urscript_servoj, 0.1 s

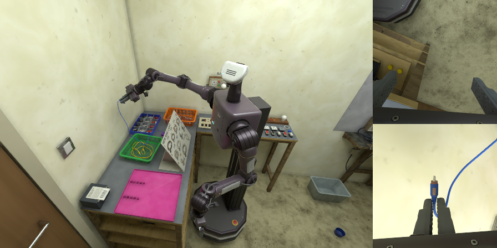R joints 95 56 -69 91 -65 -29 79, 701 -306 1265, 85 -5 -53, -27 82 -50, 7. L joints -17 0 20 119 25 -104 -43, 324 369 841, 0 0 -100, 0 100 0, 110. Torso joints 778. Base. Camera 469 775 1818, -16 -79 -59, -98 19 0
servoj([1.6640, 0.9737, -1.2048, 1.5834, -1.1366, -0.5129, 1.3748]) # right
rq_move(240) # right
servoj([-0.3009, 0.0070, 0.3421, 2.0827, 0.4417, -1.8229, -0.7552]) # left
rq_move(0) # left
set_torso([0.778])
set_base([0.000, 0.000, 0.0000])

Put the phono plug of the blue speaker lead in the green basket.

servoj([1.6027, 0.9100, -1.2306, 1.5347, -1.1287, -0.5070, 1.3687]) # right
rq_move(255) # right
set_base([0.000, 0.000, -0.0003])
